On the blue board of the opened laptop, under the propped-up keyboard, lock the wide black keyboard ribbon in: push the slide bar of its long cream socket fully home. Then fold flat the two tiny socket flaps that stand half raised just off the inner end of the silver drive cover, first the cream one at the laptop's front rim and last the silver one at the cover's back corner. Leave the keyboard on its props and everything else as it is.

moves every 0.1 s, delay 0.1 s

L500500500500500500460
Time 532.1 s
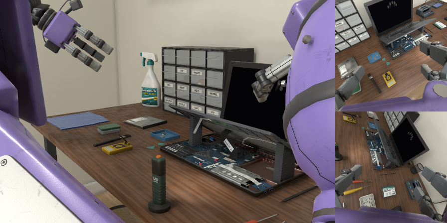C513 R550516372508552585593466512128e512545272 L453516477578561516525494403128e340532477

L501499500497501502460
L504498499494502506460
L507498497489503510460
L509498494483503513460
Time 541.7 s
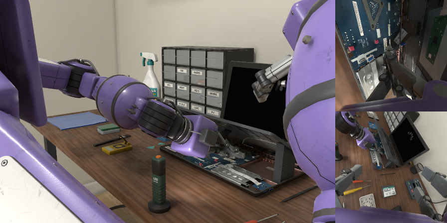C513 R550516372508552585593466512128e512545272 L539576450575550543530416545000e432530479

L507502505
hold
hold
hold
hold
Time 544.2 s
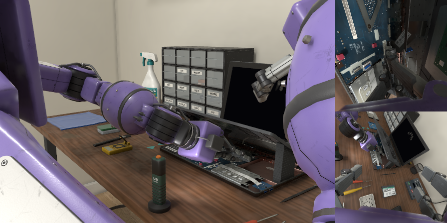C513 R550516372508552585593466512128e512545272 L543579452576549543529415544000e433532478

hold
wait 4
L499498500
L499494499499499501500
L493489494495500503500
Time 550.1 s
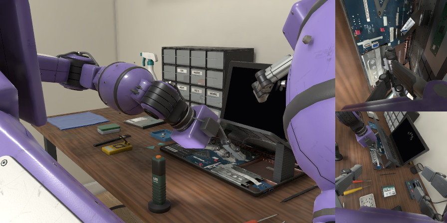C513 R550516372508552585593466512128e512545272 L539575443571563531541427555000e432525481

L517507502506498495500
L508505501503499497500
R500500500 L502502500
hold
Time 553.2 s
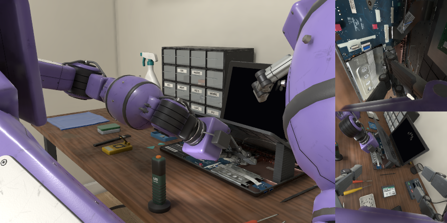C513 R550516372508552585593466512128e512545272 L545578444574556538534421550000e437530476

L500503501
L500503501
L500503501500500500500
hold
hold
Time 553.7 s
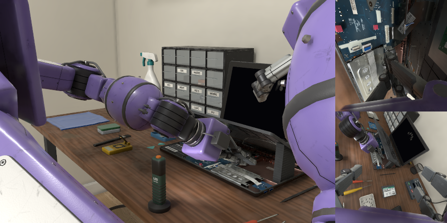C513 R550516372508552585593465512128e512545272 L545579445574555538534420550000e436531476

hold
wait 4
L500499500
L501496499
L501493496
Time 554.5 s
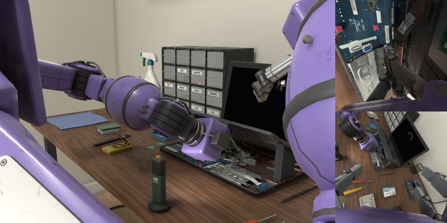C513 R550516372508552585593466512128e512545272 L544579445574556538534420550000e436531476

L499492494
L499495495
hold
hold
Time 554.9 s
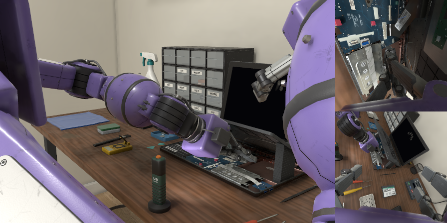C513 R550516372508552585593466512128e512545272 L544576443574556538534421550000e437530476

hold
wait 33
L487495495499501502500e495494505
L473490489497502504500e490488510
L463485486496503506500e486483513
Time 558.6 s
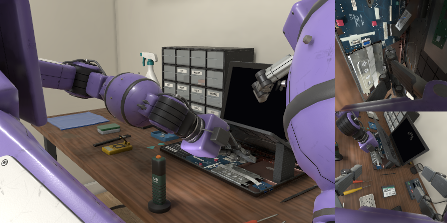C513 R550516372508552585593466512128e512545272 L541575441573558536536422551000e435527478

L459481485495504508500e483480514
L458476486495504509500e482476514
L457473489495504509540
L459469492495505509540
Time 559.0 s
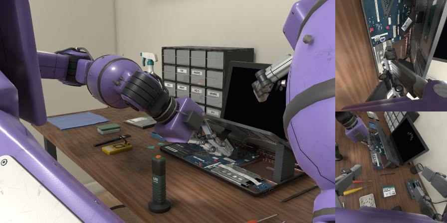C513 R550516372508552585593466512128e512545272 L525567435569566529546429553000e429520483

L462467496495505510540
L466468500495504509540
L471469502496504508540
L479475503497503506540
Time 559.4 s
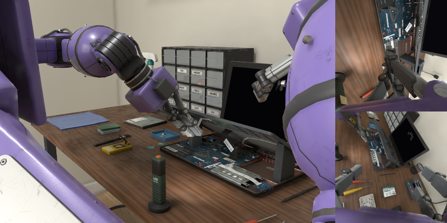C513 R550516372508552585593466512128e512545272 L508553433562576519558440555000e419508488

L486482503497502505540
L493490502498501503540
L498497501500500501540
L500500500500500500540
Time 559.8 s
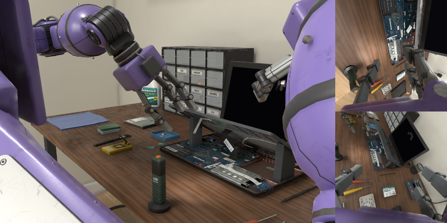C513 R550516372508552585593466512128e512545272 L501545434557581514564446555066e412501490

L501500500500500500540
L500500500500500500525
hold
L500500500
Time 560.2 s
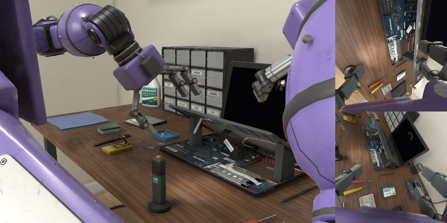C513 R550516372508552585593466512128e512545272 L501545434557581514564446555128e412501490

hold
hold
hold
hold
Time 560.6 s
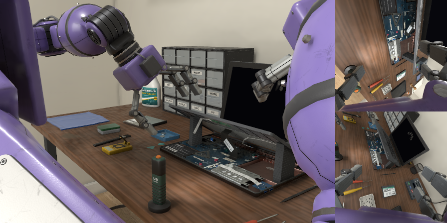C513 R550516372508552585593466512128e512545272 L501545434557581514564446555128e412501490

hold
hold
hold
hold
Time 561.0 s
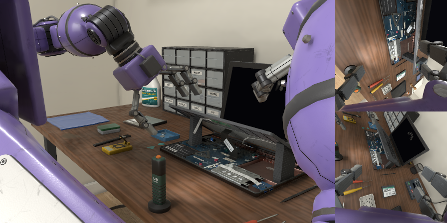C513 R550516372508552585593466512128e512545272 L501545434557581514564446555128e412501490

done
